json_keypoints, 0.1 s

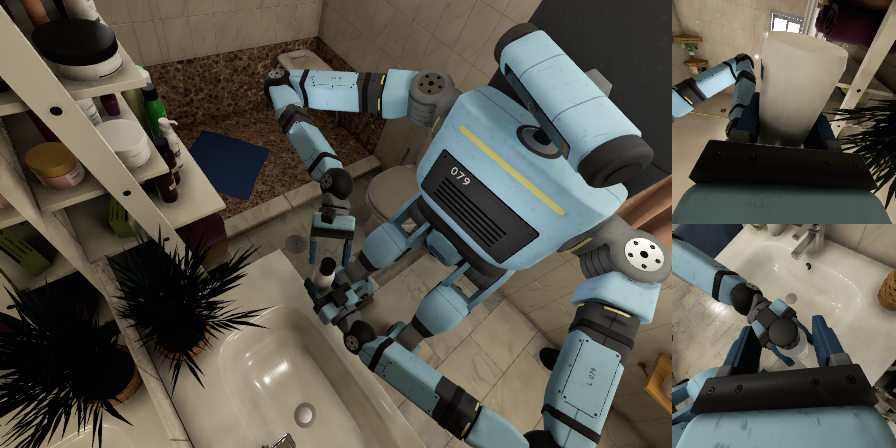R 487 -103 255, 52 67 -53, 76 -65 -7, 64. L 493 -107 151, -4 -100 0, 100 -4 0, 49. Camera 794 94 897, -48 -34 -81, -77 61 21
{"right": {"points": [424.7, -183.1, 319.4, 455.1, -75.8, 258.3, 519.1, -130.2, 252.6]}, "left": {"points": [497.3, 13.3, 151.6, 527.3, -107.8, 151.3, 458.7, -105.4, 151.6]}}

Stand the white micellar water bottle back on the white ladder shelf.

{"right": {"points": [424.1, -183.1, 304.9, 463.3, -76.2, 253.3, 518.5, -119.5, 253.2]}, "left": {"points": [497.3, 13.3, 152.3, 522.4, -107.6, 152.1, 463.5, -105.5, 152.3]}}
